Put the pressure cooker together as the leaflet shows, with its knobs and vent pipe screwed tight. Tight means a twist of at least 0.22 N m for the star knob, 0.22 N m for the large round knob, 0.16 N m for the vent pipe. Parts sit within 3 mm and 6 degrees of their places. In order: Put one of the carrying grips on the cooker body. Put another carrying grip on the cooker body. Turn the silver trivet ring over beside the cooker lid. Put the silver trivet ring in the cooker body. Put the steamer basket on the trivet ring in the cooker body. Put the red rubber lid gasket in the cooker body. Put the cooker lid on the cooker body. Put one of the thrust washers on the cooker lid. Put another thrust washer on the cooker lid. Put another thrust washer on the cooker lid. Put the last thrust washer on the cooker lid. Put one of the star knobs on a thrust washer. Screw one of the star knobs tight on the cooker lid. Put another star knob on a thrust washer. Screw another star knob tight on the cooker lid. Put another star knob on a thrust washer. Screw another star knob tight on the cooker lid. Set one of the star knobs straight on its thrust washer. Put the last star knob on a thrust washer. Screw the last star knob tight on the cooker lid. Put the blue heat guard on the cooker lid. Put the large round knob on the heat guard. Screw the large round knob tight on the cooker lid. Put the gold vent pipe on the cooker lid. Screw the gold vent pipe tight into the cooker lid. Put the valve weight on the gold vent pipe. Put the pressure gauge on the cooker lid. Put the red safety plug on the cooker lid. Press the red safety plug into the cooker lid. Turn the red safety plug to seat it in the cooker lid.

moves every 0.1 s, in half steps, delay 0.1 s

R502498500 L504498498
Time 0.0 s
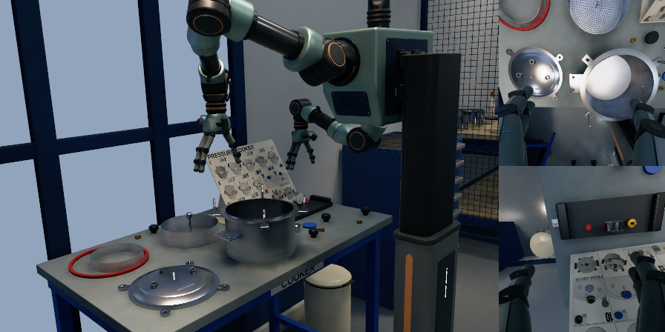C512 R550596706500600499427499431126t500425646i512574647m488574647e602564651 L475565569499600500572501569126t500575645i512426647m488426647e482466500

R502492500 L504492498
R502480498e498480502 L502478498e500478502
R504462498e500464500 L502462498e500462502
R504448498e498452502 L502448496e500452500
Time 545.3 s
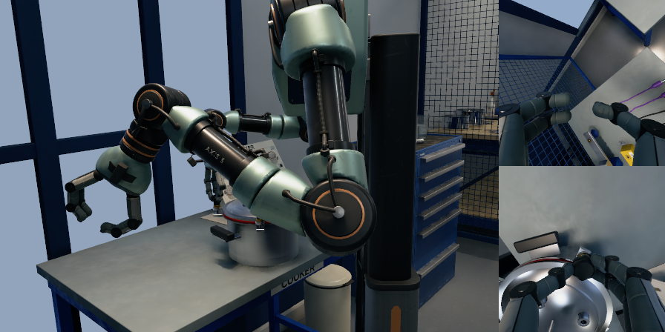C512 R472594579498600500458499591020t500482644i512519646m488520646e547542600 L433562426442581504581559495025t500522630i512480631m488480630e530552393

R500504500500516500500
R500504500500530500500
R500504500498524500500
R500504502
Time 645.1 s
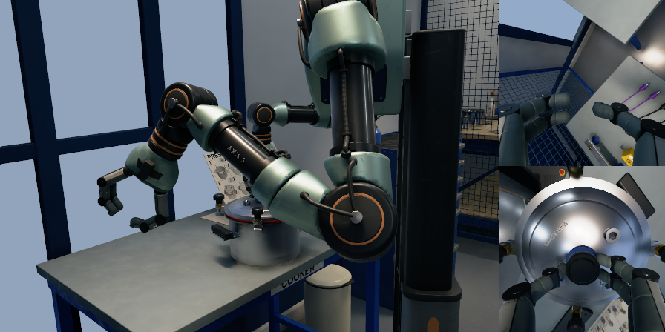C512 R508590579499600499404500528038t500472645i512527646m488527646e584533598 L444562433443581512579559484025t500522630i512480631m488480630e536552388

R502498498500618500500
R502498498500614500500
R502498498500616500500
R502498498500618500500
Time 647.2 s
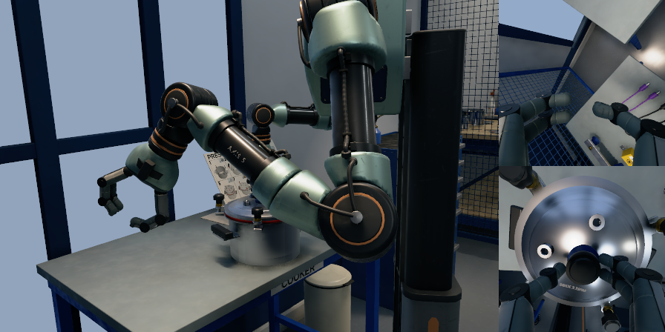C512 R507591577499600501553500585046t500468646i512531647m488531646e584535596 L444562433443581512579559484025t500522630i512480631m488480630e536552388

R504498498500384502500t500498500
R502498498500382502500i500501500
R502498500500382500500
R502498500500384500500
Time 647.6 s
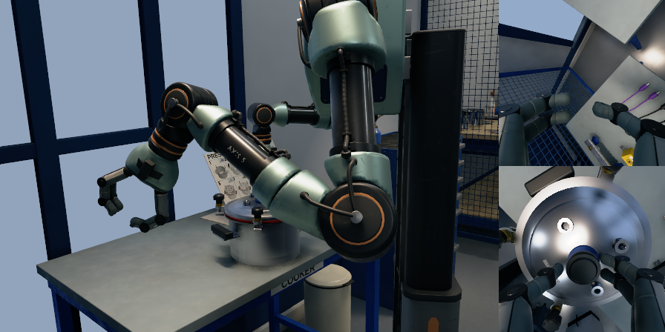C512 R508590578499600500473500596050t500466646i512533647m488533646e584534597 L444562433443581512579559484025t500522630i512480631m488480630e536552388

R502498500500384500500
R502498500500384500500
R502498500500382500500
R504498500500382500500
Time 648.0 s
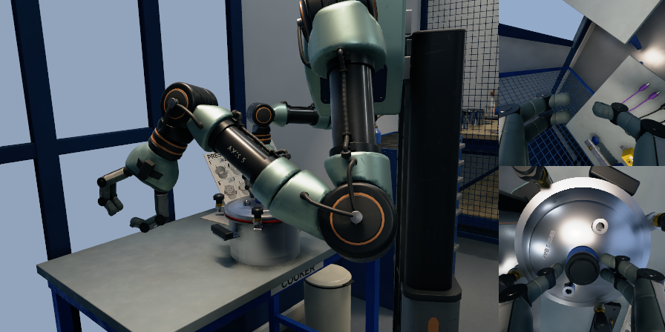C512 R508590579499600499410500543050t500466646i512533647m488533646e584534597 L444562433443581512579559484025t500522630i512480631m488480630e536552388

R504498500500384500500
R502498500500382500500
R502498500500382500500
R502498500500384500500
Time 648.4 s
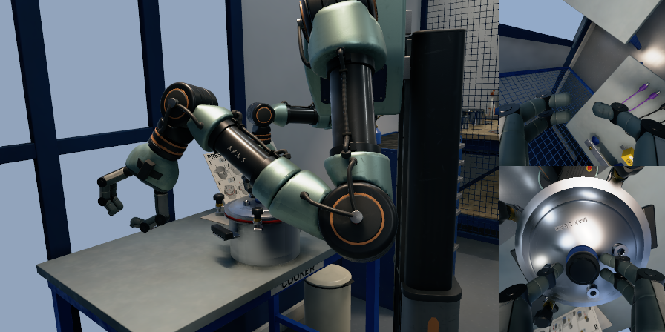C512 R508590580500600499408500461050t500466646i512533647m488533646e584534597 L444562433443581512579559484025t500522630i512480631m488480630e536552388

R500498500500384500500
R500498498500384500500
R500500498500386500500
R500500498500384500500
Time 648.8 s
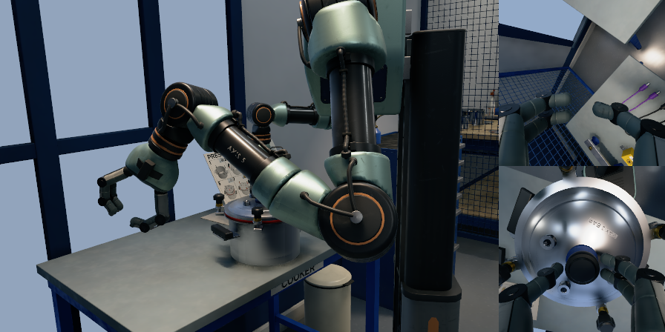C512 R507590580501600499467500406050t500466646i512533647m488533646e584534597 L444562433443581512579559484025t500522630i512480631m488480630e536552388

R500498500500382500500
R502498500500384500500
R502498500500384500500
R502498498500384500500
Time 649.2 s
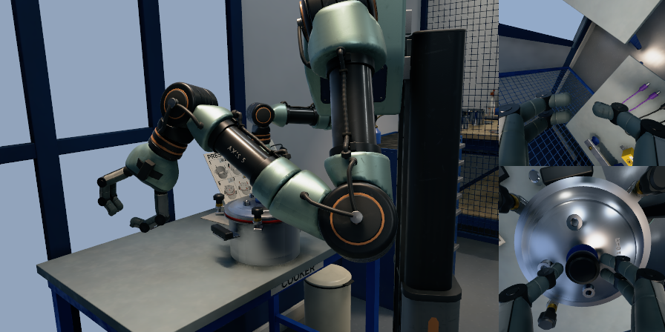C512 R506590579502600500549500413050t500466646i512533647m488533646e584535597 L444562433443581512579559484025t500522630i512480631m488480630e536552388

R500498498500382500500
R500498498500388500500
R502498498500428500500
hold
